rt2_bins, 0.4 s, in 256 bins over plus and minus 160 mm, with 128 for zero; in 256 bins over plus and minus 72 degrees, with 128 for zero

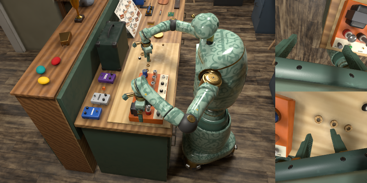R 516 -196 931, 0 1 -100, 50 -87 -1, 43. L 440 400 1043, 0 0 -100, 0 -100 0, 110. Base. Camera 237 1189 2079, 18 -66 -73, -98 -18 -8

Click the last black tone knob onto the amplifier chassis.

0 171 62 103 128 128 81 155 128 128 128 128 128 128 0 128 128 128
